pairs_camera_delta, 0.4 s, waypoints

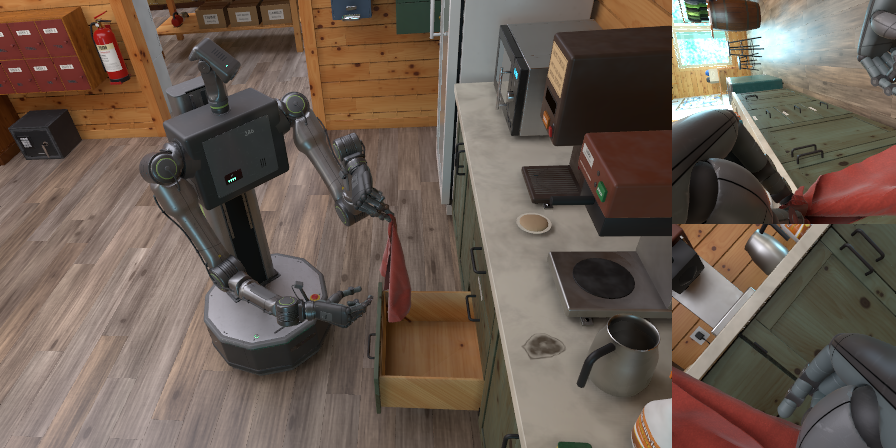R 87 225 1585, 77 -39 50, 63 44 -64, 21, tips 17 28 148, 18 82 149, 8 51 89, -12 48 79, -26 46 71. L 154 -25 1485, 80 60 9, 41 -65 64, 0, tips 18 -45 149, 20 -62 150, 8 -54 75, -12 -51 66, -26 -50 60. Camera 1947, -10 -77 -63

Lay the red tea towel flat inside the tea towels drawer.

R: position x=+36 y=-7 z=+31 rotation rx=+0.0 ry=-0.5 rz=-0.6 grip=+1 index index_x=+0 index_y=+0 index_z=+0 middle middle_x=+0 middle_y=+0 middle_z=+0 ring ring_x=+0 ring_y=+0 ring_z=+0 little little_x=+0 little_y=+0 little_z=+0 | L: position x=+0 y=+0 z=+0 rotation rx=+0.0 ry=+0.1 rz=+0.0 grip=+1 thumb thumb_x=+1 thumb_y=-16 thumb_z=-5 index index_x=+3 index_y=+16 index_z=-6 middle middle_x=+0 middle_y=+0 middle_z=+0 ring ring_x=+0 ring_y=+0 ring_z=+0 little little_x=+0 little_y=+0 little_z=+0
